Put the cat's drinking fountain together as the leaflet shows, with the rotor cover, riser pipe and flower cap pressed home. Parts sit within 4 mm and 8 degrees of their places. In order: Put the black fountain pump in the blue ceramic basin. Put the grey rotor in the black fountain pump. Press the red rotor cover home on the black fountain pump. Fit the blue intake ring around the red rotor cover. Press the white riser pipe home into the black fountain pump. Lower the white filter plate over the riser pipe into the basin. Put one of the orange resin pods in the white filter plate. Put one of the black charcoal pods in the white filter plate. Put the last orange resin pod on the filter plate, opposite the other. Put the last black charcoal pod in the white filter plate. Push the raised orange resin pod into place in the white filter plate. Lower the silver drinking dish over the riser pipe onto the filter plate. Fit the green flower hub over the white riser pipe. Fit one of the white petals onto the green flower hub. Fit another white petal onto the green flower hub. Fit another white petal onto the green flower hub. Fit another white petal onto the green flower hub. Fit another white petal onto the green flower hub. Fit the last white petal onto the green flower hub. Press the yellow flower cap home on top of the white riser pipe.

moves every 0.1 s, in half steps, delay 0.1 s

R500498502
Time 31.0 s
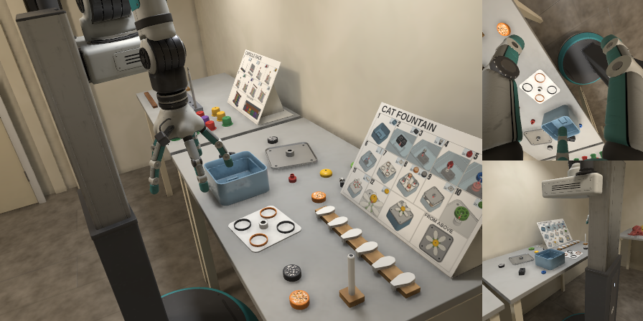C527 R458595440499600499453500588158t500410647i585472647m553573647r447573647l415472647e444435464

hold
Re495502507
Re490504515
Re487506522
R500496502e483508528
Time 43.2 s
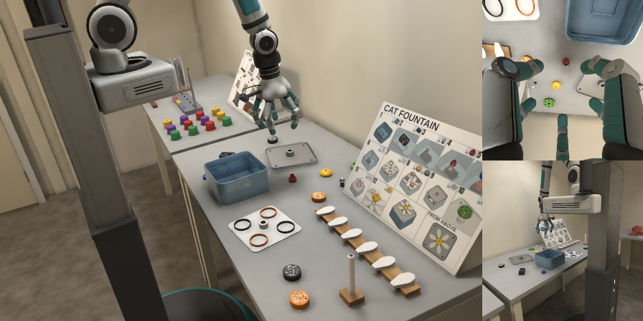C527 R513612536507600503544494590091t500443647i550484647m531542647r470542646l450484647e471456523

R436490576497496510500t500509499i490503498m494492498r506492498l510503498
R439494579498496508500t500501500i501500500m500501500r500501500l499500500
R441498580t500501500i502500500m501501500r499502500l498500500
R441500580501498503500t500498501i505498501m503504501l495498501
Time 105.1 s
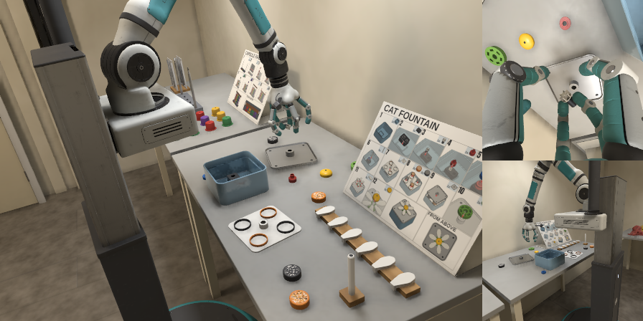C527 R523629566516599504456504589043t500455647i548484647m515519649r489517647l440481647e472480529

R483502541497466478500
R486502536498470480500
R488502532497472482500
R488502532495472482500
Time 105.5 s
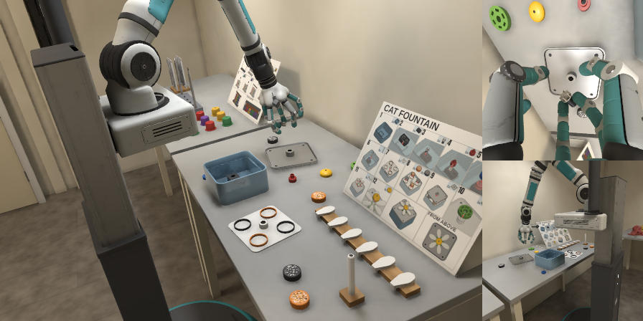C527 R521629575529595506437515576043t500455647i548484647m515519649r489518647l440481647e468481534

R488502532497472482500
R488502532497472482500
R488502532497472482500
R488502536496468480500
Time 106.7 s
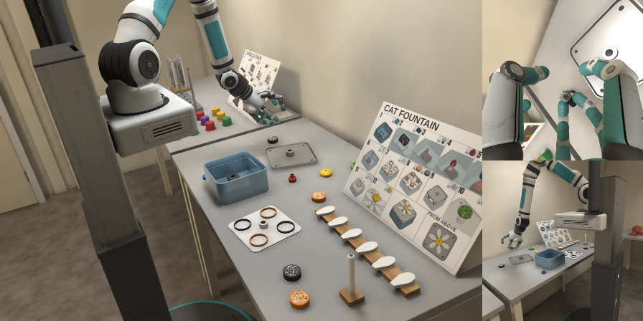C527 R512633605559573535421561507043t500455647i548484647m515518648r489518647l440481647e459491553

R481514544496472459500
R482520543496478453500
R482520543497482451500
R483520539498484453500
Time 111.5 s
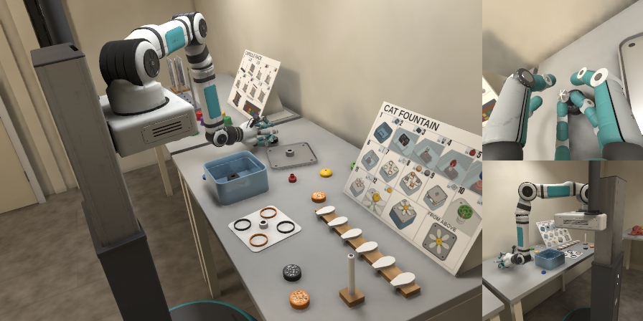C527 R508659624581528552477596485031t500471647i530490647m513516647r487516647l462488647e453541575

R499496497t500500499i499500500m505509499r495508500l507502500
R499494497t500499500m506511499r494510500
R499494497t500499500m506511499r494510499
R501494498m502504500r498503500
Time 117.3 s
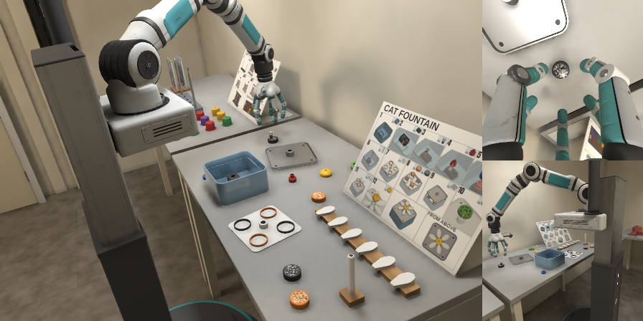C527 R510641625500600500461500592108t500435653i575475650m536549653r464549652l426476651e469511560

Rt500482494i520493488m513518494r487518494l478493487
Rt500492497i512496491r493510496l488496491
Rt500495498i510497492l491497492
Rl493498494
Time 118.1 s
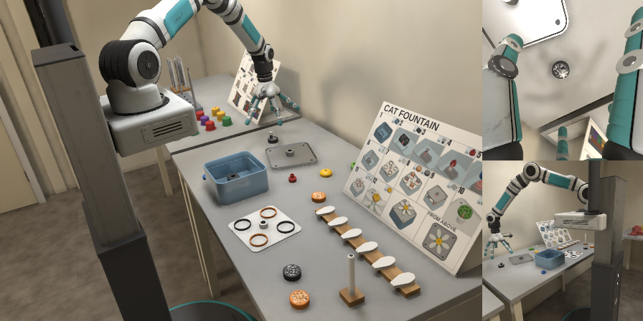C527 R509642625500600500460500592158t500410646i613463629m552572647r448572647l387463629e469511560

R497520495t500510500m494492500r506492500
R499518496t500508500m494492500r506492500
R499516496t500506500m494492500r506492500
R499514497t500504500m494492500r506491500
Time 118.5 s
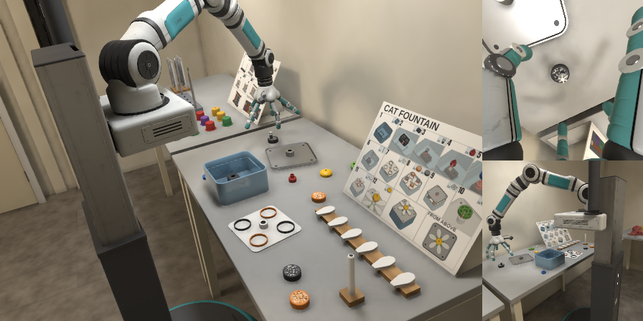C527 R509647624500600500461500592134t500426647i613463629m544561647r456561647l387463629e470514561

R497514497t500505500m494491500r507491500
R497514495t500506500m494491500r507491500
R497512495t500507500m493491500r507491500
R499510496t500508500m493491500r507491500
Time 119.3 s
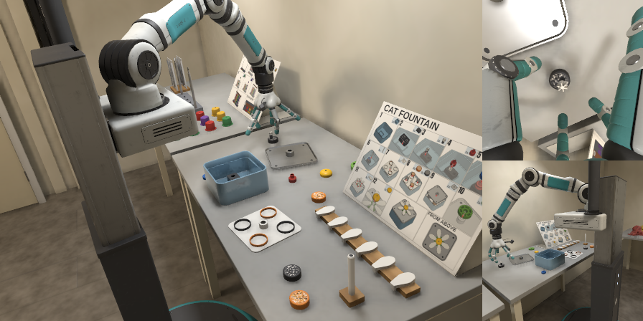C527 R509653624500600500461500592088t500442647i613463629m529540647r472540647l387463629e471518562

R499506497t500509500m493490500r507490500
R499508497t500510500m493490500r507491500
R499506497t500511500m493491500r507491500
R499506497t500511500m493491500r507490500
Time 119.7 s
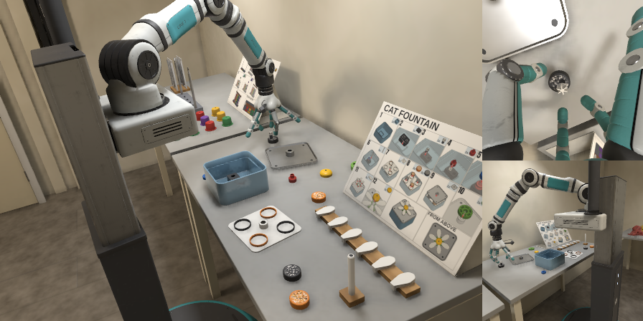C527 R509655624500600500461500592061t500454647i613463629m521528647r480528647l387463629e471520563

R499506496t500511500m496495500r503495500
R499506496t500511499m496494499r503495499
R499506497t500511499r502497499
R501506498t500511500
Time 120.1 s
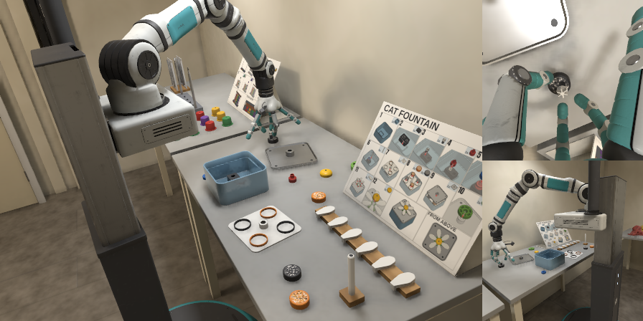C527 R509657624500600500461500592039t500468646i613463629m515521647r485521647l387463629e471521563

R501504498t500502499i499500501m498497499r502497499l502500501
R501502498t500499500i500500499m499499500r501499500l501500500
R499502497t500501500i500500499
R499502497t500501500i500500499
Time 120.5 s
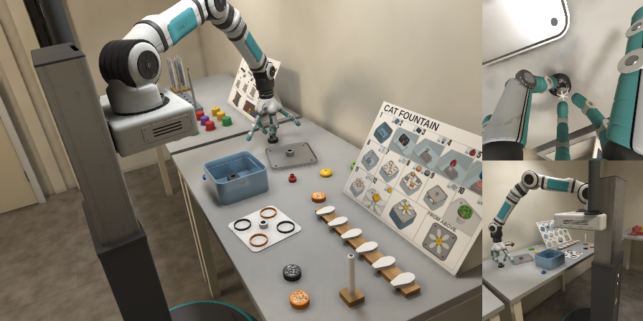C527 R509658624500600500461500592032t500473646i612464630m513518646r487518646l389464630e471523563

Rt500505498i499501502m498497498r502497498l500500501
Rt500502500i501500500m501500500r500500501l499500500
Rt500500501m500499500r500499500
Rt500502499i498500502m498498499r502498499l502501502
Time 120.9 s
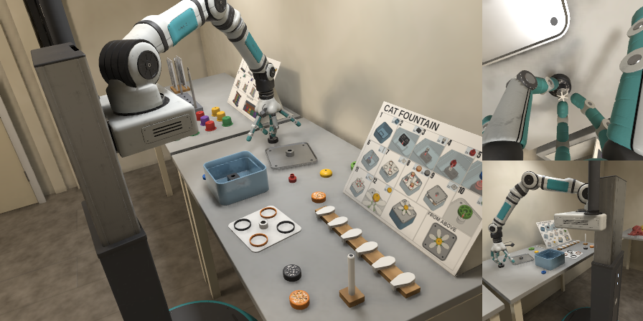C527 R509659624500600500461500592028t500477645i613464629m512517645r488517646l387463629e471523563

R499498497t500501501i500500499m499499501r501499500l500500499
Rt500504501m498498501r502497501
Rt500507501m498498501
Rt500505500m497496500r503496500l497499497
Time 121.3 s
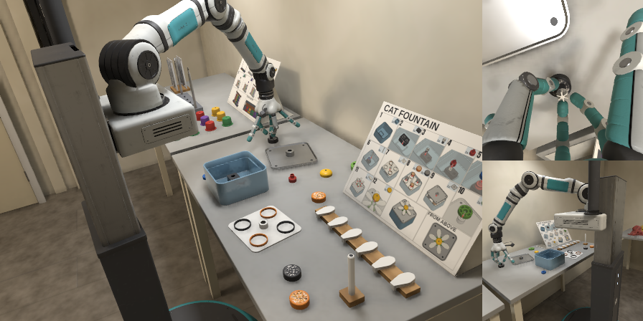C527 R509659624500600500461500592025t500478647i610464632m512516647r488516646l390464632e471523563

Rt500505500m497496500r504495500
Rt500501499m499499499r501498499
Rt500505498i502499498m498497498r503496498l498499498
Rt500507496i499500501m497495496r503495496l502501502
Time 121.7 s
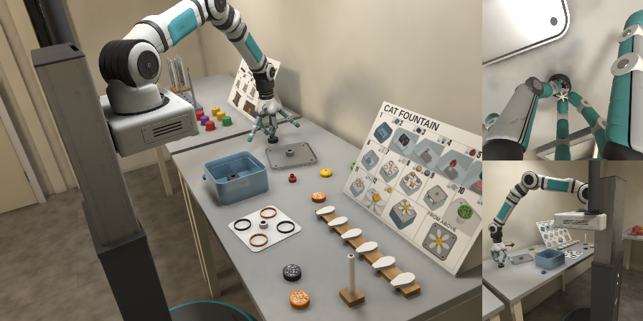C527 R509659624500600500461500592016t500484646i609465633m509513646r491512647l391465632e471523563

Rt500506497i496501503m498496498r503497497l505501504
Ri495501504r503497498l505502504
Ri496501503l505501504
Ri495502504m497497498l504501503
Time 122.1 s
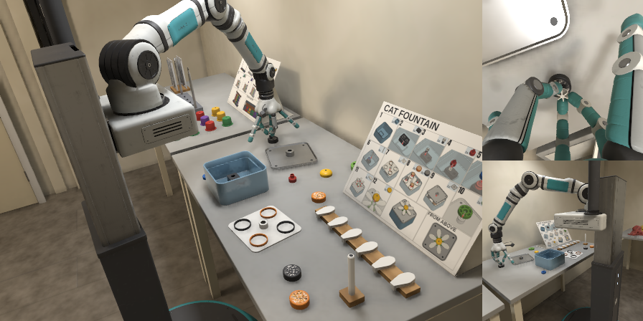C527 R509659624500600500461500592013t500485646i605466636m509512646r492511646l395466636e471523563

Ri497501502l504501503
Ri497501502m496496498l502501502
R499492496m497496498l502501501
R499488496i497501502
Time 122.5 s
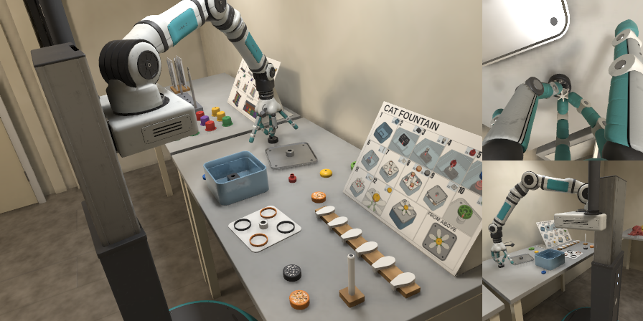C527 R509659624500600500461500592013t500486646i600467640m508512646r492512646l399467639e471522563

R499482497i496501502
R501472498501500498500
R501458498i497501502
R496446492500502500500i496502502
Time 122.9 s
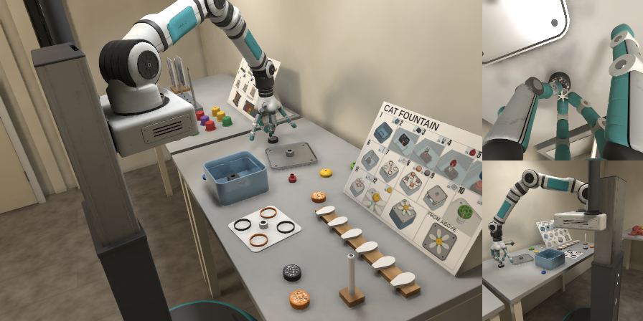C527 R509654624500600500461500592013t500486646i596468642m508512646r492512646l405469643e470518562

R485438474500514500500
R477440453500528500500
R471458440500536500500i497501501
R470474438499538502500
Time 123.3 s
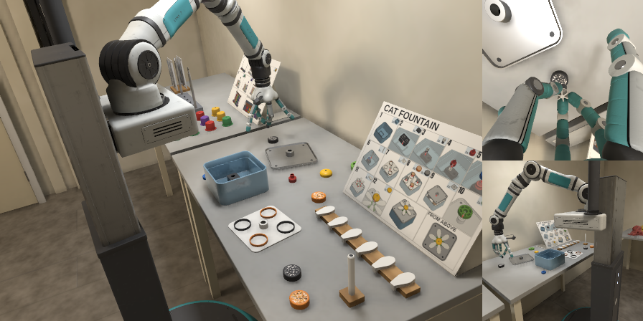C527 R506643619501600500471500596013t500486646i592470644m508512646r492512646l405469643e468507558

R470484438499538502500
R468486437500540500500
R466484436500540500500
R468482437500538500500
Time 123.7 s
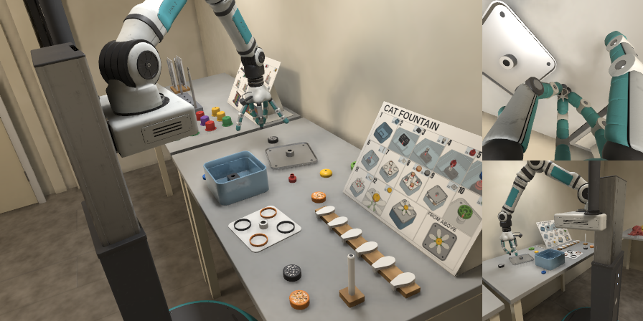C527 R499639604501600500505500600013t500486646i590471645m508512646r492512646l405469643e465493551

R468482435499538502500
R468484435499540502500
R468484437500540500500
R469486440500538500500
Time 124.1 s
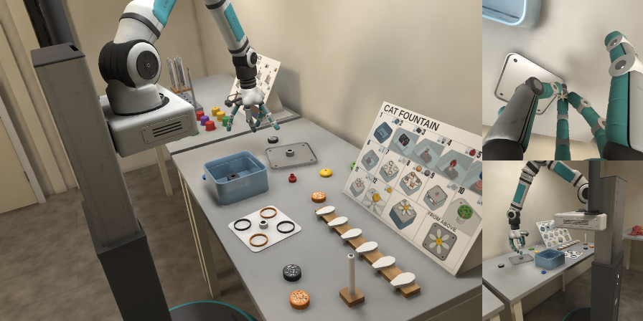C527 R493636592500600501530499595013t500486646i590471645m508512646r492512646l405469643e463487546

R470490442500538500500
R474496445499538502500
R475498446499540502500
R475500446498540499500
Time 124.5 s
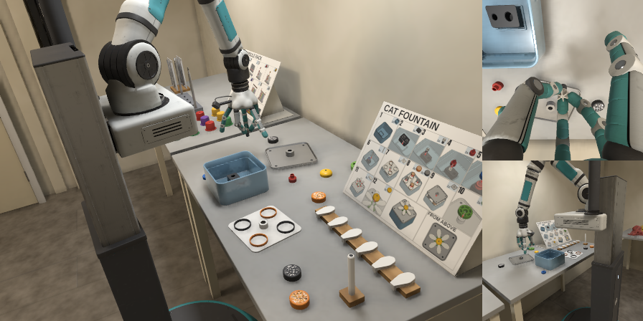C527 R486634578500600501560499580013t500486646i590471645m508512646r492512646l405469643e460480540

R474498445498538499500
R474498445500538500500
R475498446500538500500
R475498446500538500500
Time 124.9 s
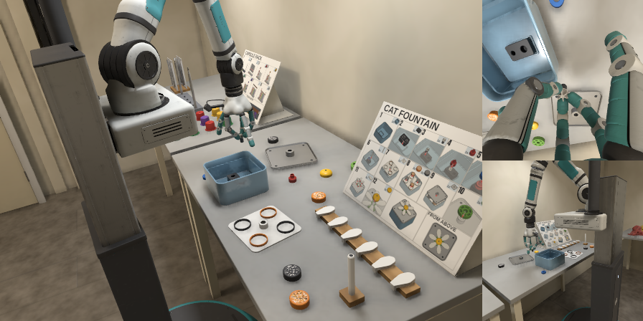C527 R481634568500600500579500562013t500486646i590471645m508512646r492512646l405469643e459477537

R475498446500538500500
R475500446500540500500
R474500443500540500500
R475502446500536500500
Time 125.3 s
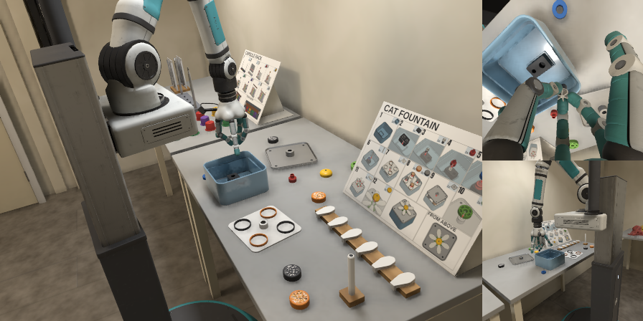C527 R475634555501600500595499532013t500486646i590471645m508512646r492512646l405469643e457474532

R479516453500530500500
R484532465500524500500
R492542480499514502500
R498544493
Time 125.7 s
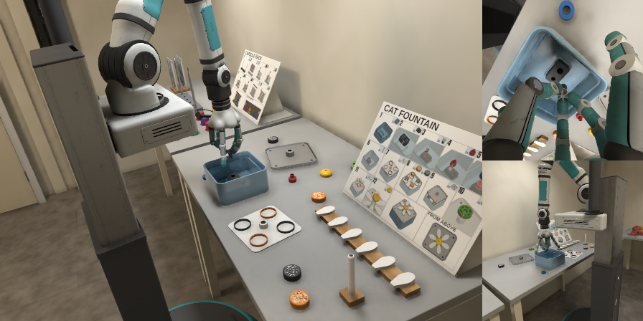C527 R471639547500600500599500511013t500486646i590471645m508512646r492512646l405469643e462477535

R499536497
R499526497
R499512497
Ri499500501m497495497r504498498
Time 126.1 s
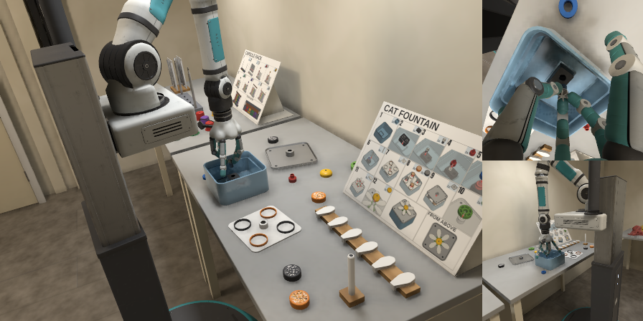C527 R471647547500600500599500511013t500486646i590471645m508512646r492512646l405469643e465483540

hold
hold
R499504497
R499508497503500499500t500502499i502499499m498497498r501498499l494498496
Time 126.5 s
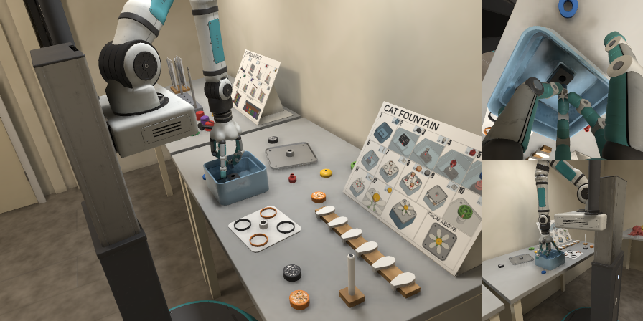C527 R471647547500600500599500511013t500486646i589471645m509512646r493512646l405469643e466483540

R499512496i504499498l493498495
R499516496i505498497l493498495
R499518496t500503499i505498497l494498496
R499516496
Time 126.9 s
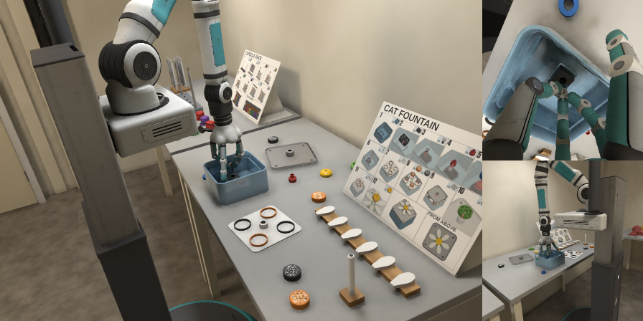C527 R471650546500600500599500511013t500485646i593470643m508512646r492512646l402468641e468487542

R499514496
R499510496
R499506497
R499506497
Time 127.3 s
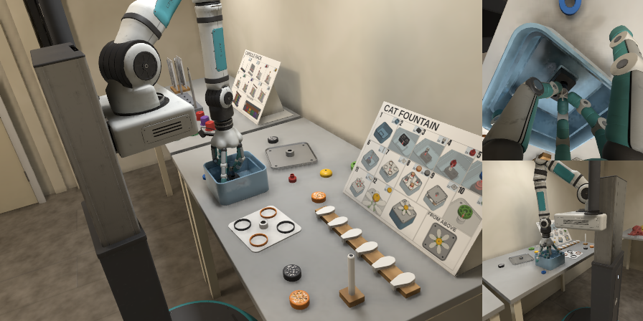C527 R471653546500600501599500511013t500485646i595469642m508512646r492512646l398467638e469489543

hold
hold
hold
hold
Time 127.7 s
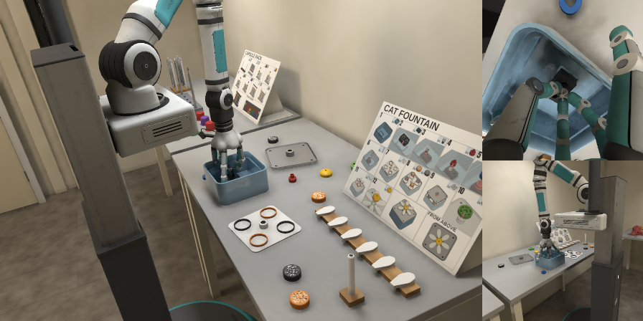C527 R471654546500600501599500511013t500485646i595469642m508512646r492512646l397467638e470490544

R499500497
R499502497
R501502498
R501502498
R499504497
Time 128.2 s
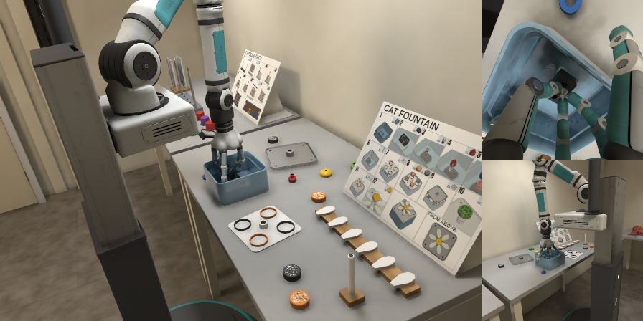C527 R471655546500600501599500511013t500485646i595469642m508512646r492512646l397467638e470490544

R499504497t500504498i501500499m499498499r501498499
R501504498
R501506498
R501506496
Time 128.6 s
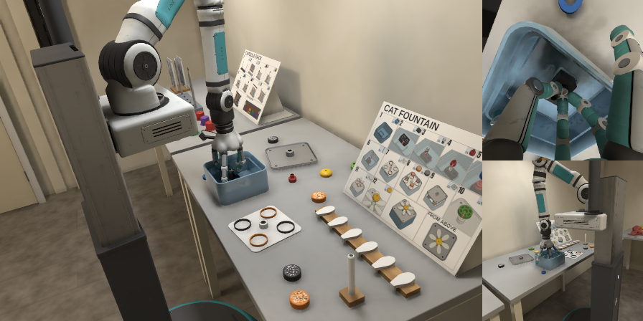C527 R471656546500600501599500511013t500485646i596469641m509512646r492512646l397467638e470491545

R499506496
R499504497
R501504498
hold
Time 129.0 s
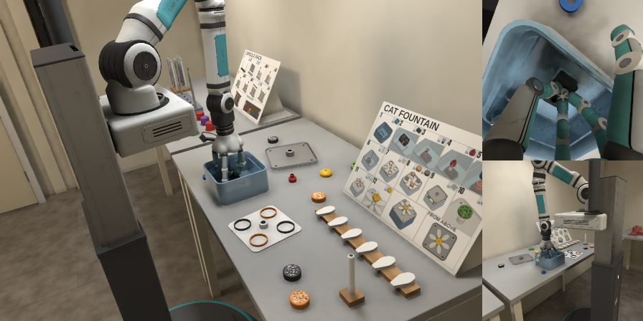C527 R471658546500600501599500511013t500485646i596469641m509512646r492512646l397467638e471493546

hold
hold
Rt500497500m501502500r499502500
hold
hold
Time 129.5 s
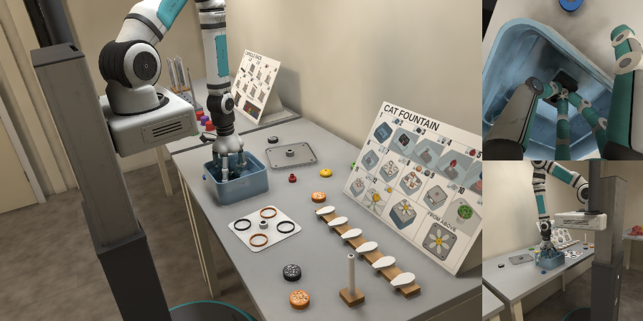C527 R471658546500600501599500511016t500484646i596469641m509513646r491512646l397467638e472493546

Rt500497500m501502500r499502500l499500499
Rt500497500r499501500
Rt500497500m501501500r499501500
Rt500497500m501501500r499501500
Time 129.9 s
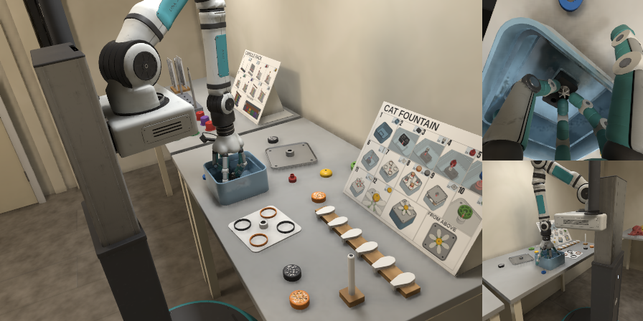C527 R471658546500600501599500511021t500480646i596469641m510515646r490514646l400468640e472493546

Rt500496501m501501500r499501500
Rr499501500
Rm501502500r499501500
Rt500499500m501502500r499501500
Rm502502500r499502500
R499496497m502502501
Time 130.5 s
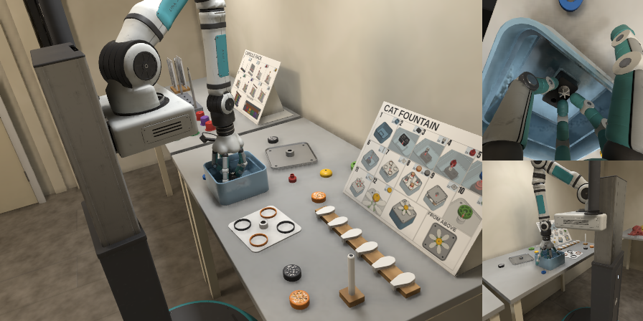C527 R471658546500600501599500511027t500476647i596469641m512517646r489516646l400468640e472493546

R499488497m502502501r499502500
R499476497r498502501
R499462497
R499454497r498502501
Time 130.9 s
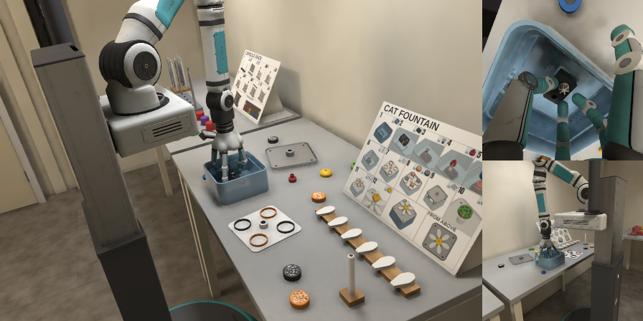C527 R471653546500600501599500511031t500476647i596469641m514519647r487518647l400468640e469489543

R499456497
R499466497r499501500
R501474498
R499480497
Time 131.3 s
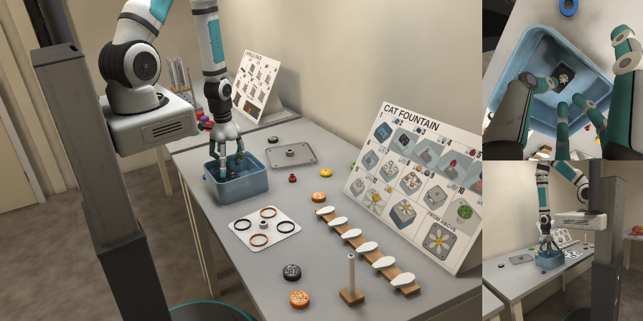C527 R471645546501600501599499511032t500476647i596469641m514519647r486519647l400468640e465481538

R499488497
hold
hold
R508480496t500501500i517495488r501499500l487496489
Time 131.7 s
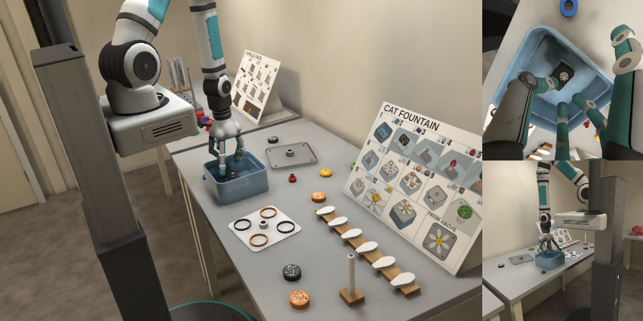C527 R471644546501600500599499511032t500476647i596469641m514519647r486519647l400468640e464480537

R520462496i514496490m500499500l489496491
R549464493500502500500t500501500i511496491l491497493
R575476489t500501500i505498496
R592488488l496499496
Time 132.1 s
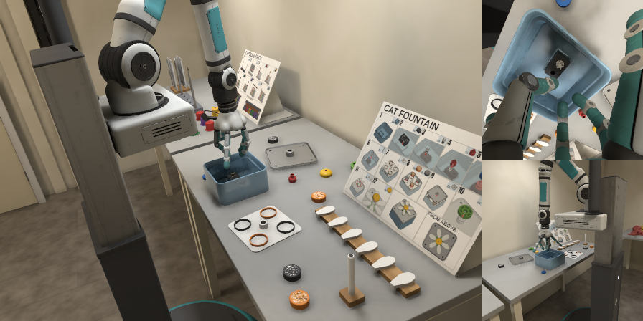C527 R481637545500600500599500510030t500477647i611464631m514518647r487519647l390465632e465475529

R596498489l497499497
R597502487500500500500
R597502487
R595506485
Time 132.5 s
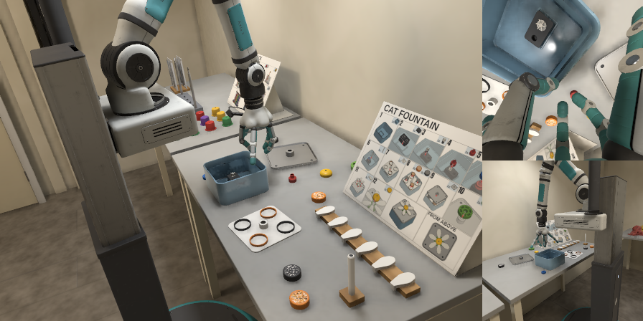C527 R502638543500600501599500510030t500477647i613463629m514518647r487518647l387464629e475479523

R589516485
R571542487
R551566491
R532572493
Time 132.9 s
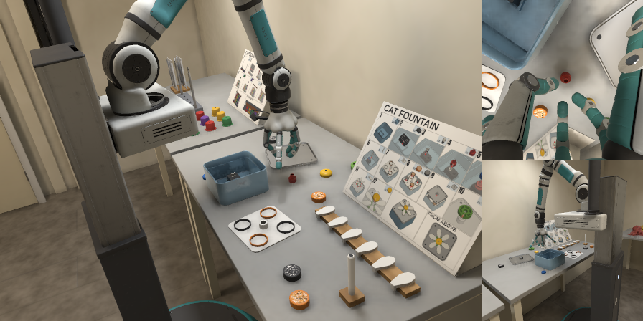C527 R517645540500600500599500510030t500477647i613463629m514518647r487518647l387464629e483485522

R517562493
R506550496
R501540498
R501530498
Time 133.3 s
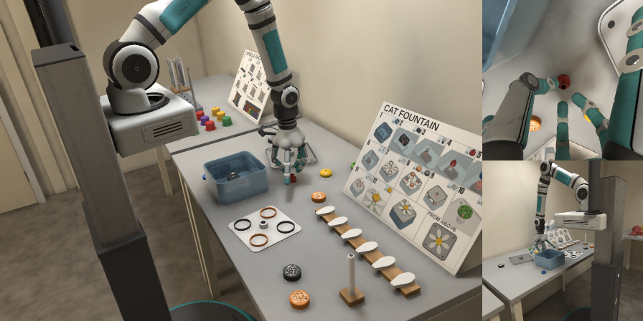C527 R521659540500600500599500510030t500477647i613463629m514518647r487518647l387464629e493499525

R501522498
R499516497
R499512497
hold
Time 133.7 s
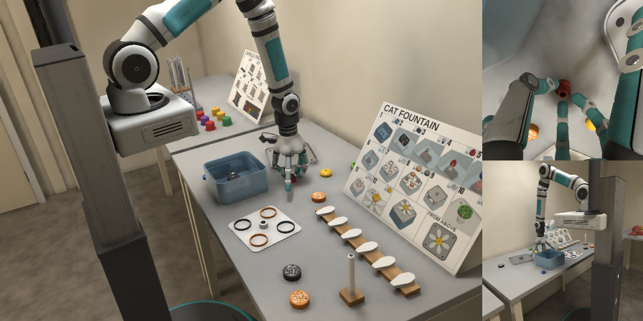C527 R521663540500600500599500510030t500477647i613463629m514518647r487518647l387464629e495503526

hold
hold
Rt500504500m498497500r502497500
Rt500505500m497496500r503496500
Rt500505500m497496500r503495500
